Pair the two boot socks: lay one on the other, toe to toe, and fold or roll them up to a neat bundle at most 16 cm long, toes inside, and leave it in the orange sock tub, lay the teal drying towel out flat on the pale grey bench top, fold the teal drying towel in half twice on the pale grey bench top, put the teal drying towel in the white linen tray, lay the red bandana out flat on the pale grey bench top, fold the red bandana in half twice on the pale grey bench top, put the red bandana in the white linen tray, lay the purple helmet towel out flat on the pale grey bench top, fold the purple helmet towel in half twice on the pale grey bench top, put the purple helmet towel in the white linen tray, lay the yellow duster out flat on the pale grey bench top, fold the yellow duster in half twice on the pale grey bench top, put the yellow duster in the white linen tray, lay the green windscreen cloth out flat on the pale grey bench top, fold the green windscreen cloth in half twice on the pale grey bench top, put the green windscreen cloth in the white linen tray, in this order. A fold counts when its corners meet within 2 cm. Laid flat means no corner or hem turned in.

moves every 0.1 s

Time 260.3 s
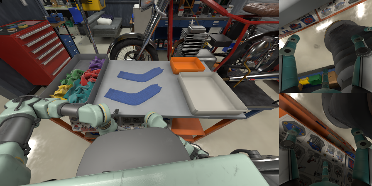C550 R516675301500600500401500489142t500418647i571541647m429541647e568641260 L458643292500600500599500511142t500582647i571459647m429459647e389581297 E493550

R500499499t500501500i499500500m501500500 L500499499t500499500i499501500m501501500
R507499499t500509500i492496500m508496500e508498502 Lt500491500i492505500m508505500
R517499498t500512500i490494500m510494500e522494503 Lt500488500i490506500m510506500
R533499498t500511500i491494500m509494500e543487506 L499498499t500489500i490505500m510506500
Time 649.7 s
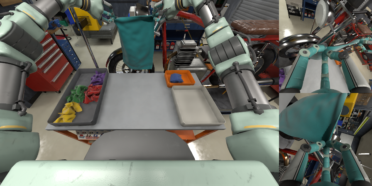C552 R522541423443547567500418557002t500491647i508505645m494506645e573544322 L459541423557547567564424499000t500502643i516498646m497496644e408532317 E500552

hold
hold
hold
L502498496
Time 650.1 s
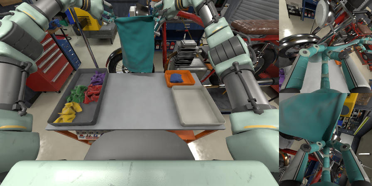C552 R522541423443547567500418557002t500491647i508505645m494506645e573544322 L459541423557547567564423499000t500502643i516498646m497496644e409532316 E500552

L501498496
hold
hold
hold
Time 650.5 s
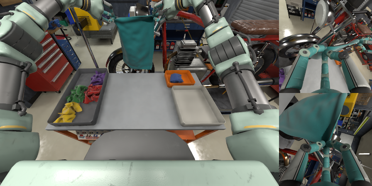C552 R522541423443547567500418557002t500491647i508505645m494506645e573544322 L459541423557547567564424499000t500502643i516498646m497496644e408531316 E500552

hold
hold
hold
hold
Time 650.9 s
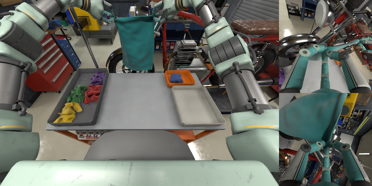C552 R522541423443547567500418557002t500491647i508505645m494506645e573544322 L459541423557547567564423499000t500502643i516498646m497496644e408532316 E500552

hold
hold
hold
hold
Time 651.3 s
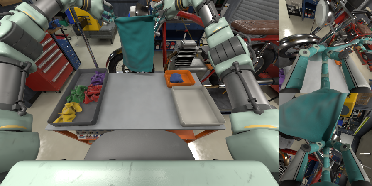C552 R522541423443547567500418557002t500491647i508505645m494506645e573544322 L459541423557547567564423499000t500502643i516498646m497496644e408532316 E500552

hold
hold
hold
hold
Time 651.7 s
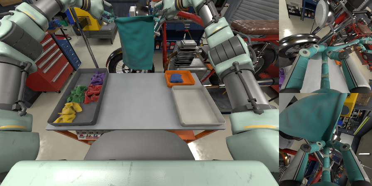C552 R522541423443547567500418557002t500491647i508505645m494506645e573544322 L459541423557547567564423499000t500502643i516498646m497496644e408532316 E500552

hold
hold
hold
hold
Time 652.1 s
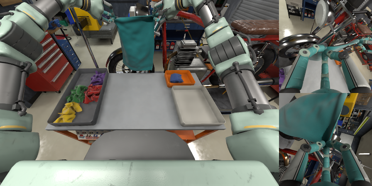C552 R522541423443547567500418557002t500491647i508505645m494506645e573544322 L459541423557547567564423499000t500502643i516498646m497496644e408532316 E500552

hold
hold
hold
hold
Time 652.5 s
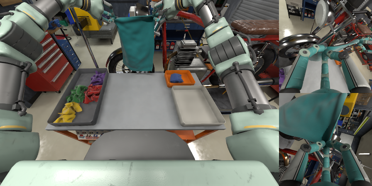C552 R522541423443547567500418557002t500491647i508505645m494506645e573544322 L459541423557547567564423499000t500502643i516498646m497496644e408532316 E500552

hold
hold
hold
hold
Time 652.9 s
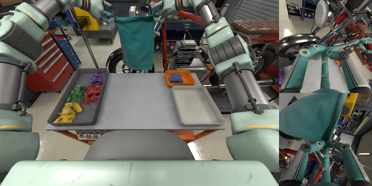C552 R522541423443547567500418557002t500491647i508505645m494506645e573544322 L459541423557547567564423499000t500502643i516498646m497496644e408532316 E500552

hold
hold
hold
hold
